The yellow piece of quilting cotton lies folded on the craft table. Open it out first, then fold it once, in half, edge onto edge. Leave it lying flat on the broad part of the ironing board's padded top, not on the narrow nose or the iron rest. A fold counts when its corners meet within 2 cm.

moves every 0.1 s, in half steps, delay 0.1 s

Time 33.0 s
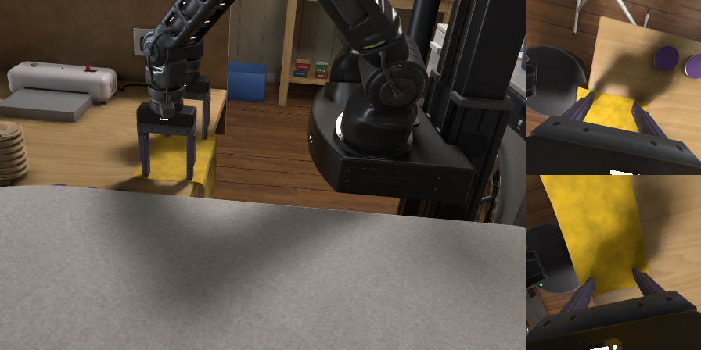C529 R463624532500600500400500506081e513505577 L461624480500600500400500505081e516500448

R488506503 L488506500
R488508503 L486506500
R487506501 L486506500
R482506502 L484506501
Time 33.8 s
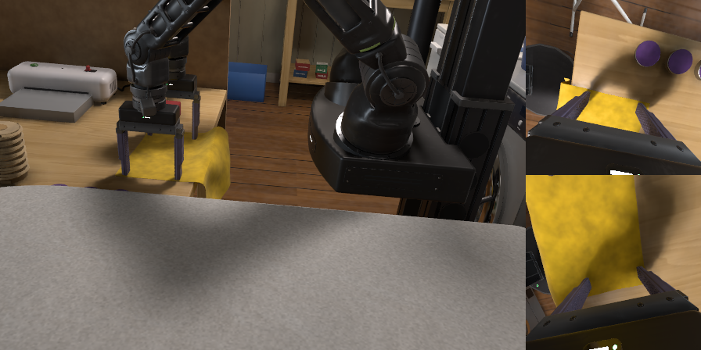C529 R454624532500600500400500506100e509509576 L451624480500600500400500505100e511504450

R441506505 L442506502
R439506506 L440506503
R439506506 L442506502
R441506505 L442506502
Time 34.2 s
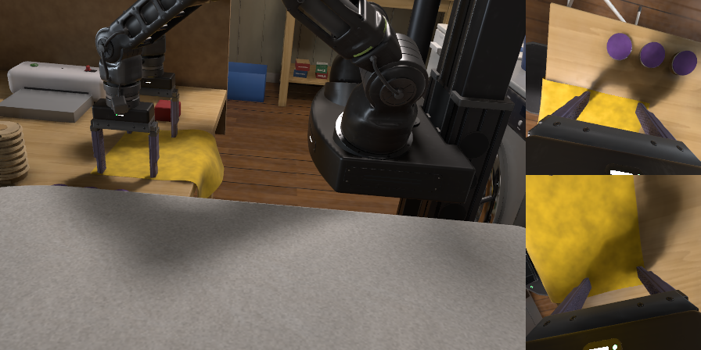C529 R440624533500600500400500506100e504516574 L438624481500600500400500505100e504511452

R441506505 L442506502
R438506504 L443506504
R443506504 L446506504
R450506504 L449506502
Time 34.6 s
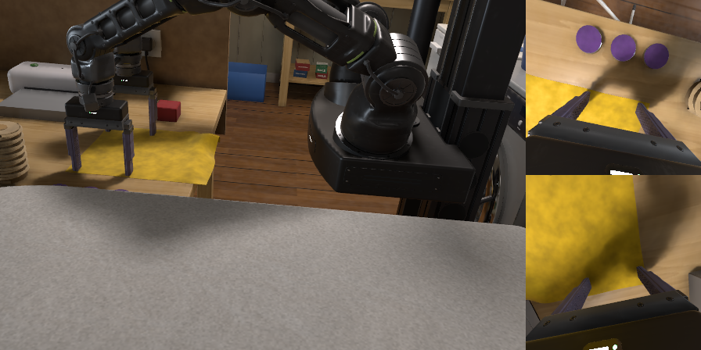C529 R429624533500600500400500506099e499526570 L426624481500600500400500505100e498520455

R459506503 L459506503
R469502503 L471502502
R489482502 L490482499
R512462500 L513462499
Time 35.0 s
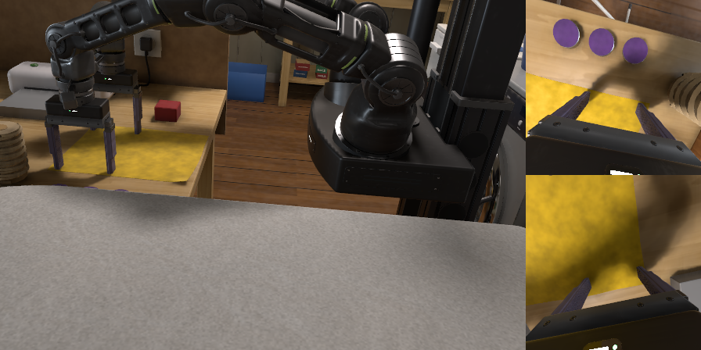C529 R419624534500600500400500506100e495536565 L416624482500600500400500505100e493528460

R544458498 L545458499
R570472498 L570474498
R574486497 L573488495
R567496497 L567496497
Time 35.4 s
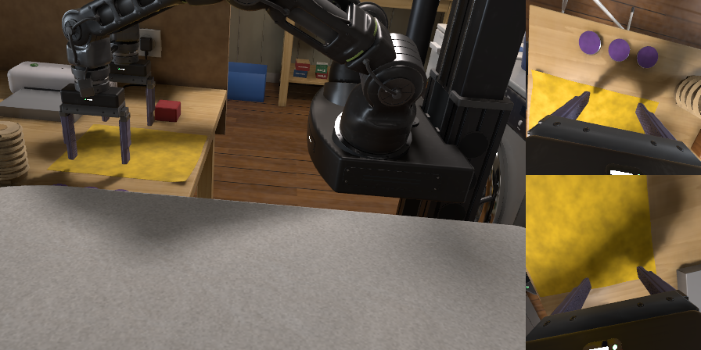C529 R429617533499600500400499506100e500523570 L427618481500600499400500505100e499518456

R554506498 L556504497
R542510499 L542510499
R524508501 L523508499
R510502501
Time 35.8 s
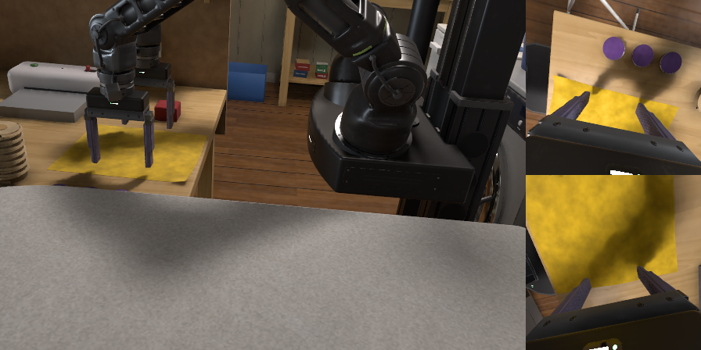C529 R440619533500600500400500506100e505515574 L437619481500600500400500505100e505510452

hold
L503498501
R501500502 L503500501
R500514507500504500500 L494514499503504501500
R499528513500506500500 L486528497503508501500
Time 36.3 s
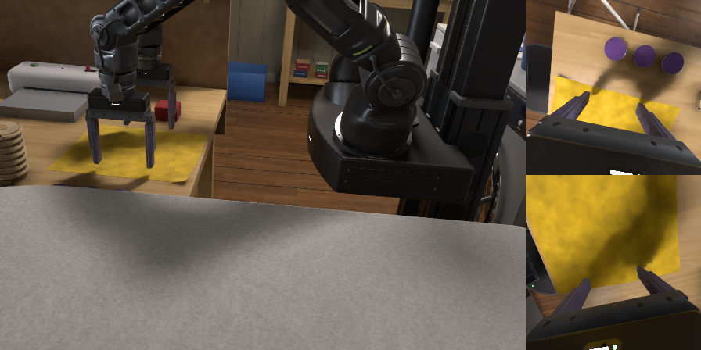C529 R440619533500600500400500506100e505514574 L438619481500600500400501505100e506509452

R499528510500504500500 L489528498
R502520503 L496520500
R503510501 L500508500
hold
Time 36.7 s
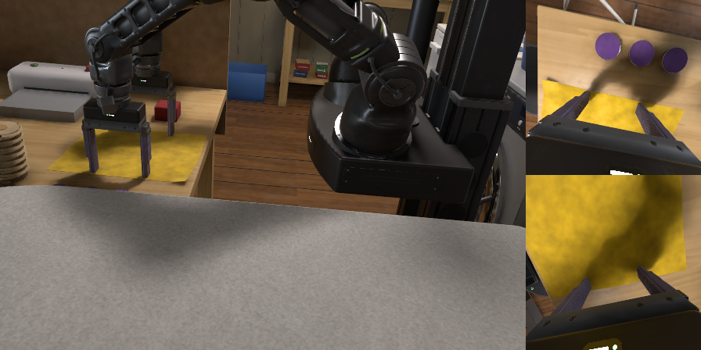C529 R440624535500600500400500509100e504516574 L435624480500600501400500509100e503513452

hold
R503506501500500500492 L504506500500500500491
R504506500500500500490 L504506500500500500490
R506506501500500500490 L507506500499500498490
R507506500
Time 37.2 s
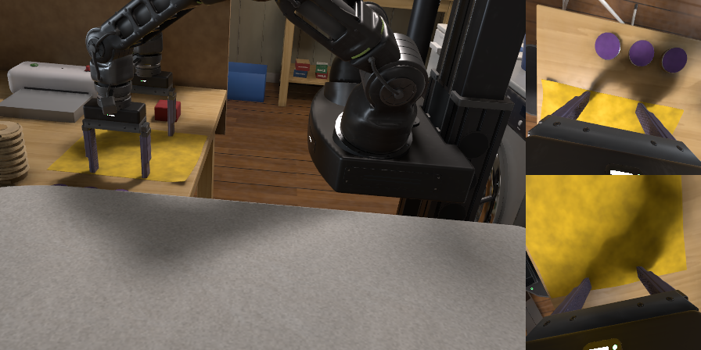C529 R440624535500600500400500509095e504517574 L435624480500600501400500509095e503513452

R506506501500500500490 L507506500500500500490
R506506501500500500490 L507506500500500500490
R506506501500500500490 L506506498500500500490
R506506501500500500490 L506506498500500500490
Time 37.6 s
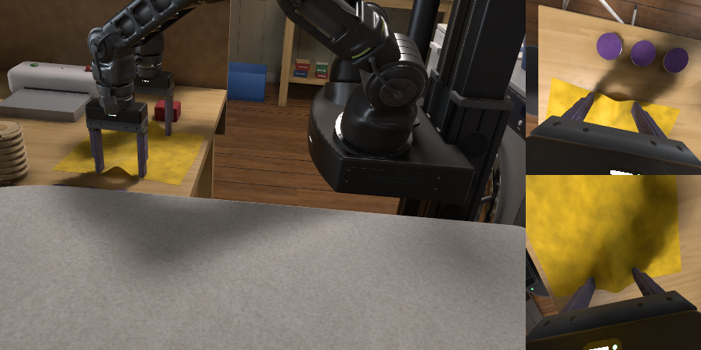C529 R441624535500600500400500509080e504516574 L436624480500600500400500509080e503513452

R504506500500500500490 L506506498500500500490
R506506498500500500490 L507506500500500500490
R507506500500500500490 L506506501500500500490
L504506500
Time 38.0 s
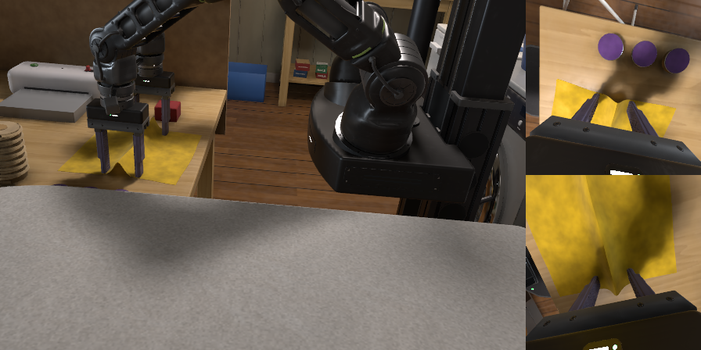C529 R441624535500600500400500509056e504516575 L437624480500600500400500509056e503512452

L504506500
R503506501500500500490 L504506500500500500490
R503502501500500500490 L504502500500500500490
R503498501500500500490 L504498500500500500490
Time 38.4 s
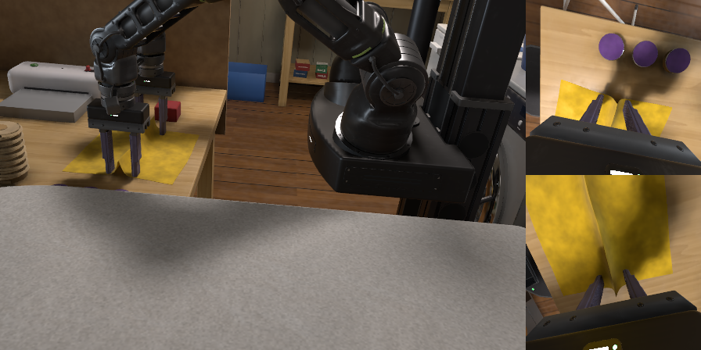C529 R442624535500600500400500509043e504516575 L437624480500600500400500509044e504512452

R503496501500500500490 L503496501500500500490
R503496501500500500490 L503496501500500500490
R502494499501500502490 L503494501500500500490
R502494499501500502472 L503496501500500500484
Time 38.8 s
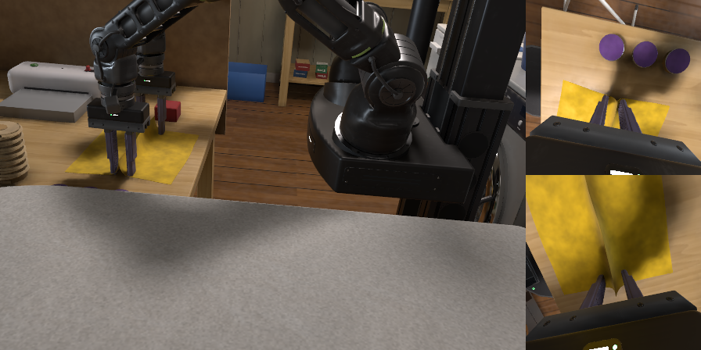C529 R442624535500600500400500509032e505515575 L437624480500600500400500509023e504512452

hold
R501498502500500500477 L501498502500500500487
hold
L503496501
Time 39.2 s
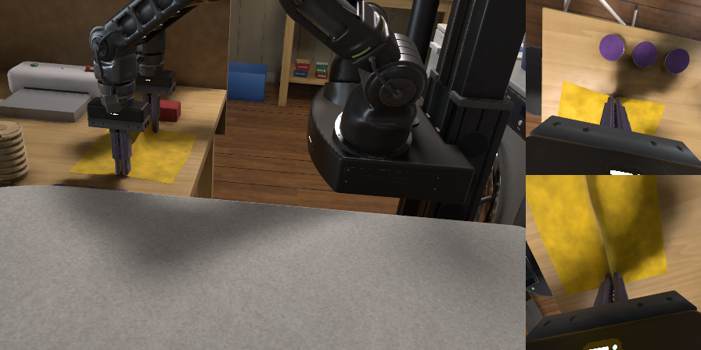C529 R442623535500600500400500509003e505515575 L437624480500600500400500509003e504512452

R503498501
hold
hold
hold
R503472501500498500500 L506472498500498500500
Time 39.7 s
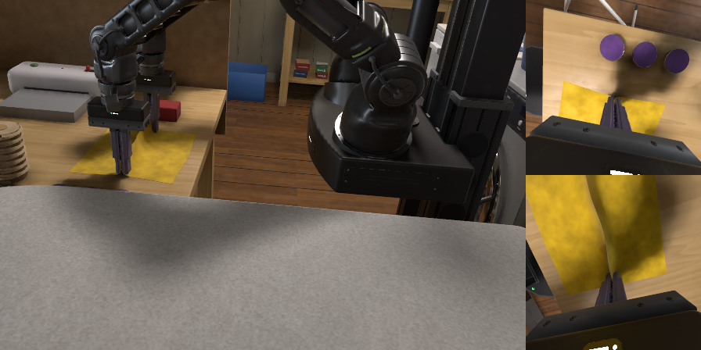C529 R442623535500600500400500509002e505515575 L437623480500600500400500509003e504511452

R504444500500496500500e513484513 L511444498500496500500
R509422499500494500500e520474513 L513422499499496503500
R509412499501494502500 L515410497499496503500
R509408496500496504500 L516408495499496503500
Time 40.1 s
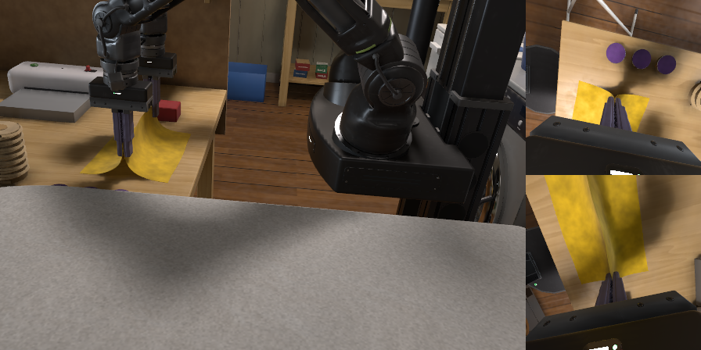C529 R443610535499600500400499506002e508510577 L439610480499600500400499506003e509506451

R511416495500498507500 L513416494500498504500
R510426493501500509500 L511426495500500504500
R508438495501500509500 L508438495500500504500
R505464497 L505464497
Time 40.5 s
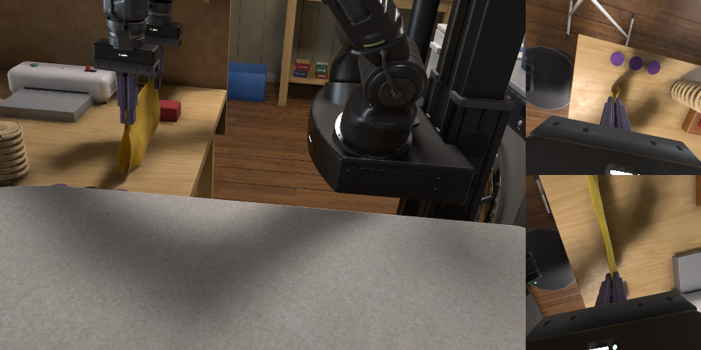C529 R444592533493600500400493505002e516501578 L442592479495600501400495505003e519497449

hold
hold
hold
hold
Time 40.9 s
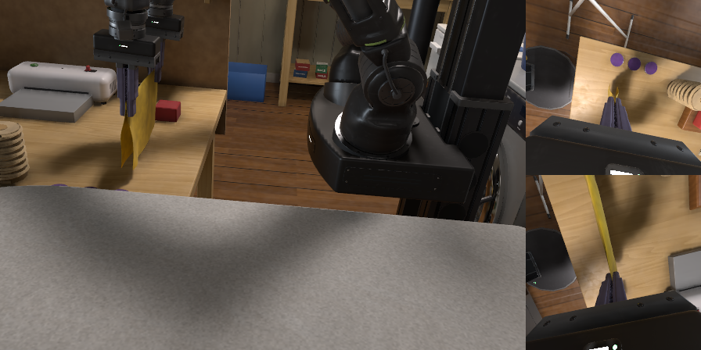C529 R445590533492600500400492505002e518500578 L442590478495600501400495505003e521496449

hold
R505476482500496507500 L510476482499496506500
R508454461500494514500 L520452461499492510500
R513436446500492519500 L531436444500490514500
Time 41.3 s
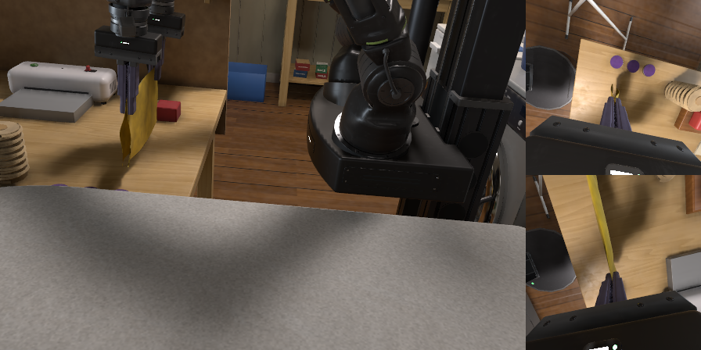C529 R445586530488599500401488503002e519499578 L443586476492600500400492503002e523494448

R510432439500490519500 L532432436500488514500
R508432431499488520500 L531432434499488513500
R504438426499484520500 L531440427498486511500
R497450414497480521500 L533452419498480511500
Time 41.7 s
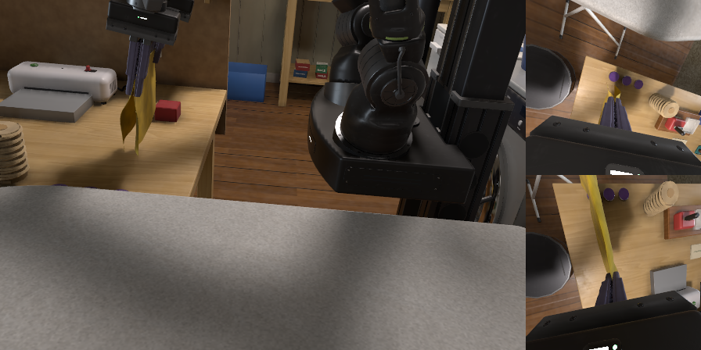C529 R447572516474597498404474495002e526493574 L450572461481598499402481494002e541487444

R490464404496478519500 L533464414496476512500
R488472401495476518500 L532470413496476512500
R487472399493476519500 L533470412496476512500
R487470399494476520500 L535470411496474512500
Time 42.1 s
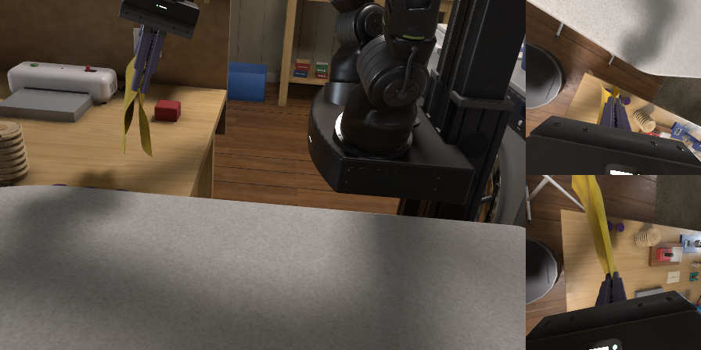C529 R444564494462592490410461479002e525493567 L457564441472596492407471478002e557484443

R490470399494474520500 L533472412496474512500
R491472398493474519500 L536474412496476512500
R499476398492476517500 L542474413496478512500
R517484401491480515500 L554484417492478510500
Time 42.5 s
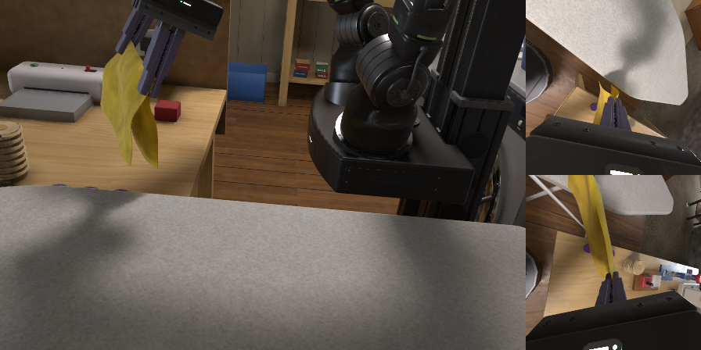C529 R442558471453586478422448465002e522496557 L464558421465592484416462462002e570483444

R536492405492482513500 L564492425491480508500e555500526
R547496407492482513500 L570498428491482508500
R550500408490482511500 L573500429491482508500
R550502408489482509500 L574500430489482509500
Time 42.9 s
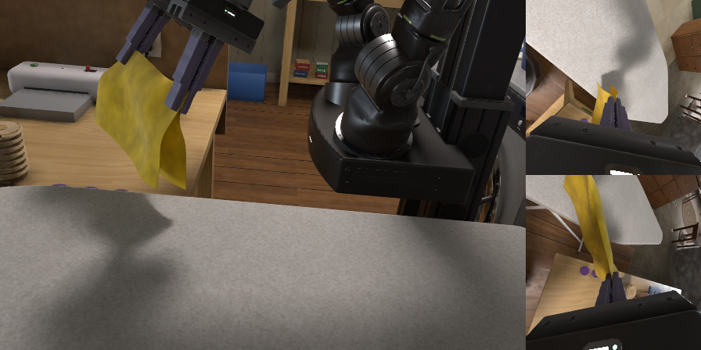C529 R449557452449580468431440459002e523498548 L476557406462589475424454454002e582484449

R548500409489482509500e503512465 L574500430489484509500
R550500408490484511500e504516462 L574500430492484510500
R550500408490484511500e508516457 L573498429491482508500
R550498408489482509500e513516454 L571498430491482508500
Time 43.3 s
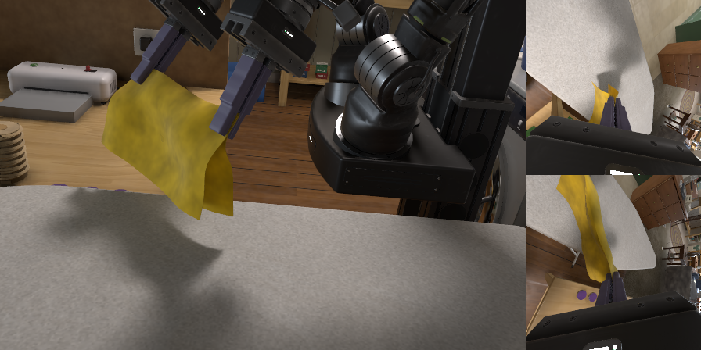C529 R461558428449573454443432455002e524500540 L495558388459583463436445447002e594486455

R551498410489482509500e513518454 L572500432491484508500
R551500410490484511500 L574500430489484509500
R550500408490484511500 L574498430489482509500
R550500408489482509500 L574498430491482508500
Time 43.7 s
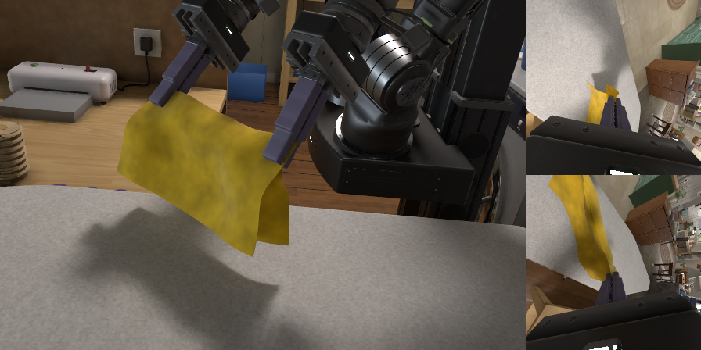C529 R471558409450567444453426453002e527505529 L509558374459578453445438444002e600488460

R550498408489482509500 L573500429491482508500
R551498410489482509500 L574500430489482509500
R549500411490484511500 L574500433489482509500
R548502416490484511500 L570502438491484508500
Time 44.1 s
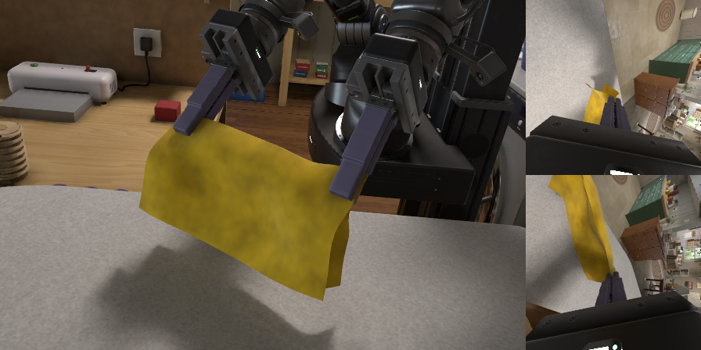C529 R483558386455559433466419453002e531513516 L527558355461571441459430442002e602489462

R546508425491486508500 L566508443493486507500
R541518442492488505500 L558518460494486506500
R538528463493490504500 L549528480495490503500
R528534496498494501500 L535536506497494499500
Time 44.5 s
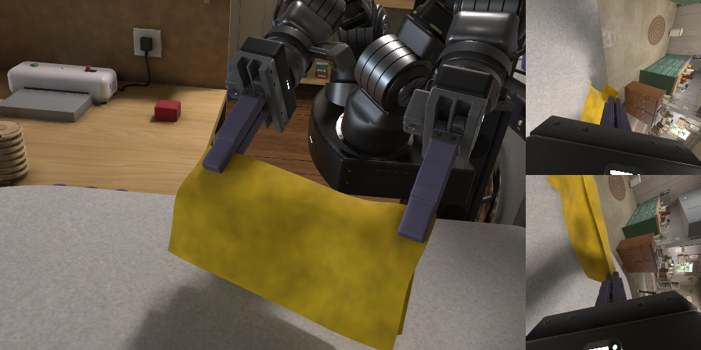C529 R493562371459552425474415454002e537524505 L541562344464566434469425442003e604490460

R521540525503498498500 L524540525503498498500
R515542538505500497500 L517542534507500496500
R517546537508500497500 L517544534507500496500
R517546534511500495500 L516546532508498495500
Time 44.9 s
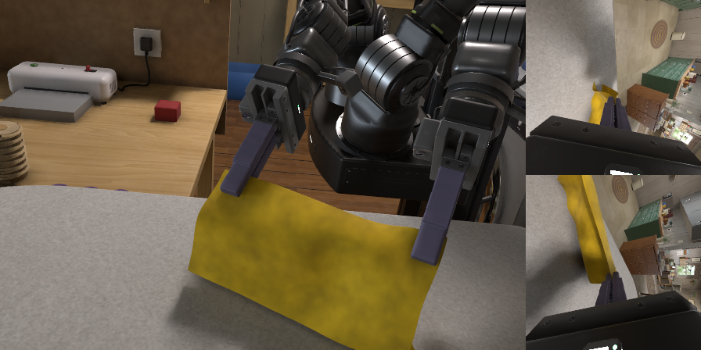C529 R497570374461554425474416453002e537520508 L546570348466568435468426440003e604490462

R516546532513500494500 L515546533511500495500
R517546534515500493500 L516544535515500493500
R519544537515500493500 L518542536515500493500
R519538540515500490500 L521538539516500492500
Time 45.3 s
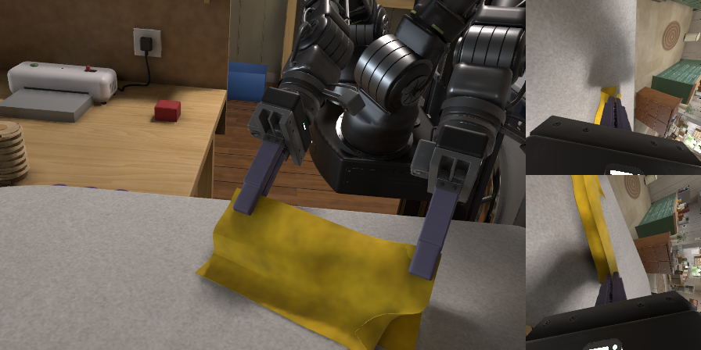C529 R502582382463563431471422444002e537517510 L550582356469575442465434433002e604490463

R521534539517500489500e479502511 L521532539518500491500
R517528534516500492500 L516528535515500490500
R513522527513498494500 L513522527512500492500
R508510516 L508510516
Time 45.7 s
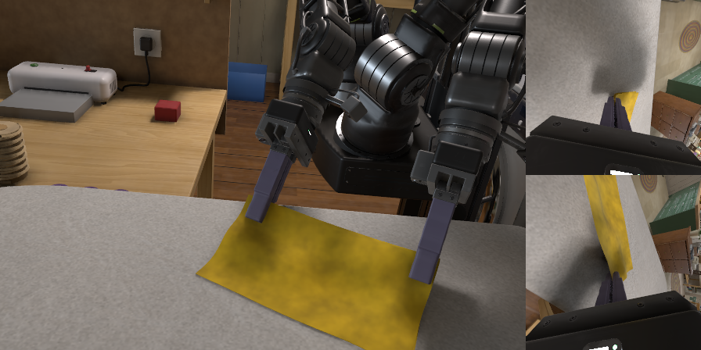C529 R506589390468572439466431436002e534516512 L554589364474583451461445426003e604490463

R502502506502500499500
hold
hold
hold
hold
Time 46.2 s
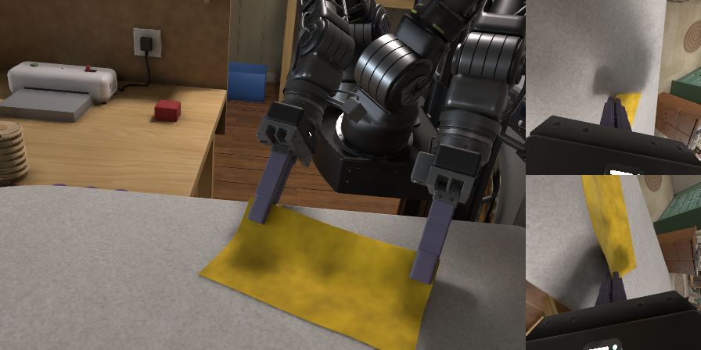C529 R506590391469574440466433435002e533516513 L555590365475584452461446425003e604490464

R499498503
hold
hold
R499498503
R499498503500500500518 L499500503500500500518
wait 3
L500498500
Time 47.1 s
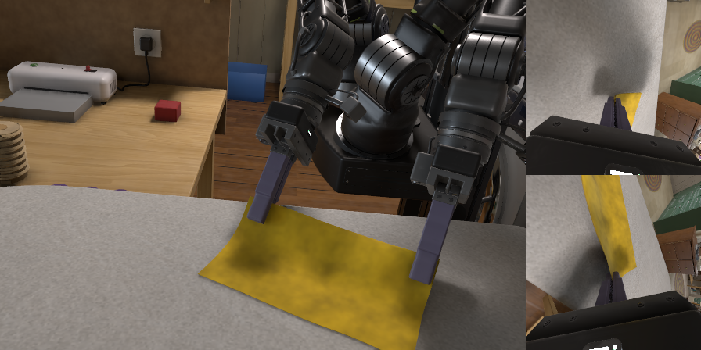C529 R506590391469574440466433435005e533516513 L555590365475584452461446425005e604490463

hold
hold
hold
R508496516505500497500 L508494516505500497500
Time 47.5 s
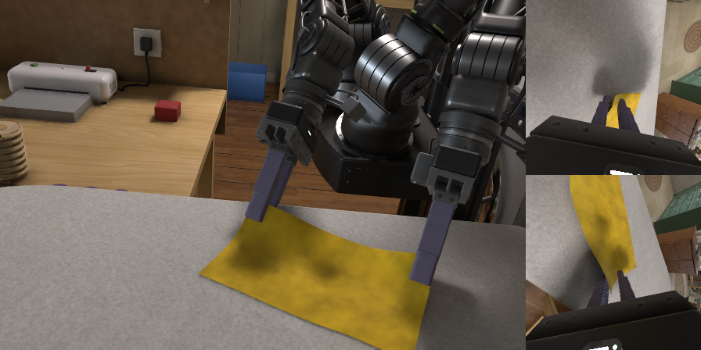C529 R506590391469574440466433435020e533516513 L555590365475584452461446425021e604490463

R521488539515500493500 L521486539515500493500
R527468552520500490500 L527468552520500490500
R528446554523500488500 L528448554523500488500
R522430545523500488500 L522430545522500490500
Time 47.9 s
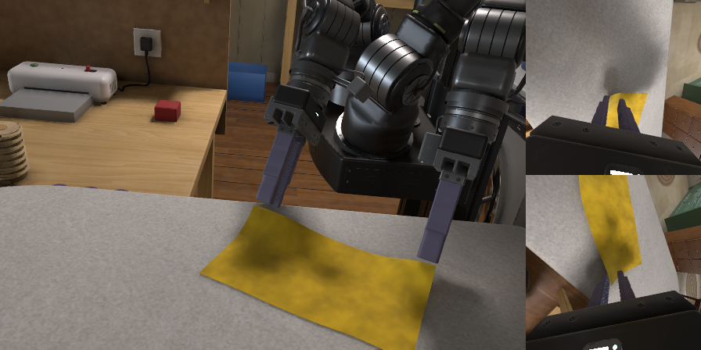C529 R510585399473582449462442428020e532513516 L559585373480590462458457420021e607491468

R515418531518500491500 L513418532519500492500e500502514
R511418521513500494500 L509416521515500493500
R507422515508500495500 L504422514508502495500
R507432510505500497500 L504434509505502497500
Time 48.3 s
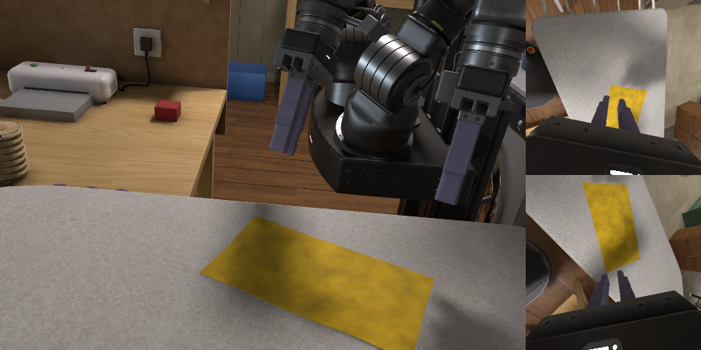C529 R514567405478589459459454422020e533510518 L562567379486595473456469416021e608493473

R504444509 L503444508
R504462507502500499500 L502462506502500499500
R500484504 L500484504
L499496503
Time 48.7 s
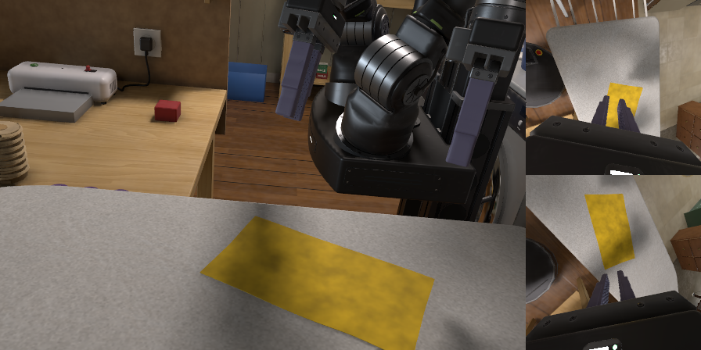C529 R515557407480590461458456421020e536509517 L563557381487596475455471415021e608493474

hold
hold
hold
hold
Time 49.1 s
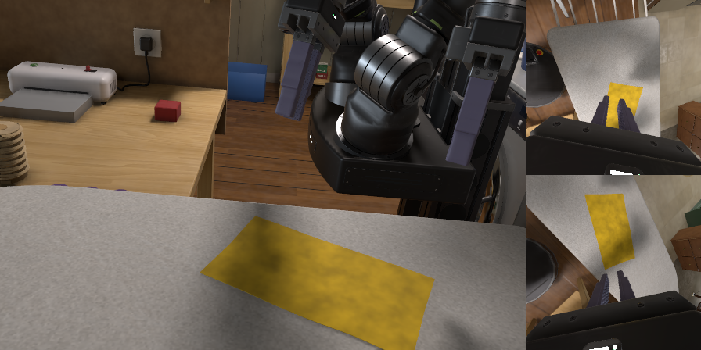C529 R514557407480590461458456421020e536509517 L563557381487596475455472415021e608493474

hold
hold
hold
hold
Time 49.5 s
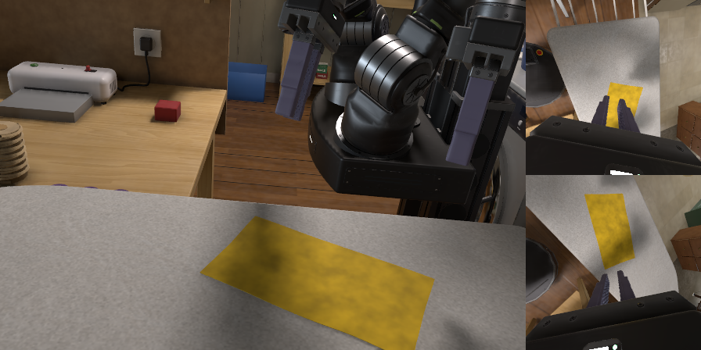C529 R514557407479590461458456421020e536509517 L563557381487596475455472415021e608493474

done
